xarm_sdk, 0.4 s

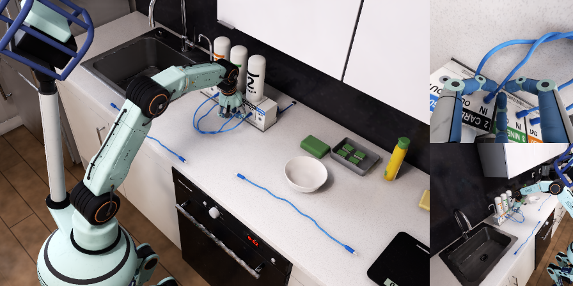R 598 108 965, 23 5 -97, -27 96 -1, 15, tips 0 -17 132, 13 8 131, -13 8 131. Base. Camera -201 -886 2080, 41 58 -71, 81 -58 0
arm.set_servo_cartesian([598.1, 107.9, 965.4, -179.3, 13.7, -164.3])
arm.set_gripper_position(90)
arm.move_thumb(0.0, -17.0, 131.7)
arm.move_index(12.5, 7.8, 131.2)
arm.move_middle(-12.5, 7.9, 131.4)
base.move(0.0, 0.0, 0.0)

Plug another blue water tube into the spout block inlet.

arm.set_servo_cartesian([565.9, 114.9, 992.8, -179.6, 12.7, -162.5])
arm.set_gripper_position(137)
arm.move_thumb(0.0, -20.1, 132.0)
arm.move_index(17.2, 9.6, 132.6)
arm.move_middle(-16.4, 9.7, 132.8)
base.move(0.2, 0.0, 0.0)
